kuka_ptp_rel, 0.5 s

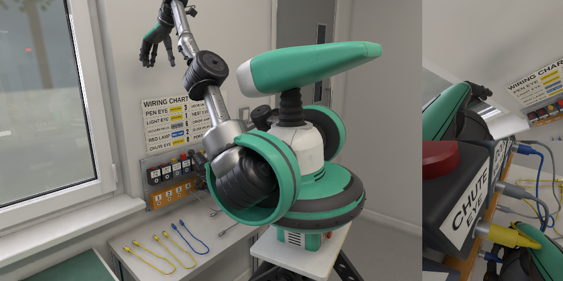R joints 98 34 -124 89 -114 75 -2, 561 -236 86, 46 14 -88, -22 -94 -27, 1, tips 17 35 106, 19 57 108, 6 45 63, -10 43 56, -22 41 51. L joints 142 -15 -83 11 -92 100 -153, 516 -20 690, 3 0 -100, -100 0 -3, 96, tips 15 12 123, 21 -106 124, 4 -106 125, -13 -107 122, -28 -104 102. Torso joints 319. Base. Camera -227 649 666, 60 -75 -27, -79 -61 -5

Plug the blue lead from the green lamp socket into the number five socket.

R: PTP_REL {A1 -0.27, A2 -0.44, A3 0.16, A4 -1.08, A5 0.25, A6 -0.21, A7 -0.60}
R: GRIP(0.0)
R: SET_thumb({thumb_x -0.3, thumb_y -2.7, thumb_z 2.0})
R: SET_index({index_x -0.8, index_y 3.0, index_z 2.1})
R: SET_middle({middle_x 0.0, middle_y -0.5, middle_z 0.9})
L: PTP_REL {A1 -0.19, A2 0.56, A3 0.01, A4 1.03, A5 0.02, A6 -0.10, A7 0.47}
